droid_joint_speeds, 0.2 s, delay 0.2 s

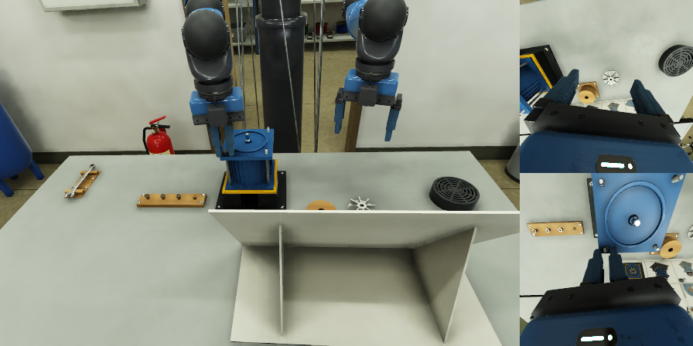R joints -12 15 87 0 -102 5, 519 -124 170, 0 0 -100, -13 99 0, 15. L joints -7 5 101 0 -105 -13, 460 171 169, 0 0 -100, 34 94 0, 94. Torso joints 840. Camera 1042 -4 525, -78 -7 -63, -5 100 -6

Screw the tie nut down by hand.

[-0.02, 0.00, 0.01, 0.00, -0.01, -0.90, 0.84, 0.00, 0.00, 0.00, 0.00, 0.00, 0.00, 0.00, 0.000]
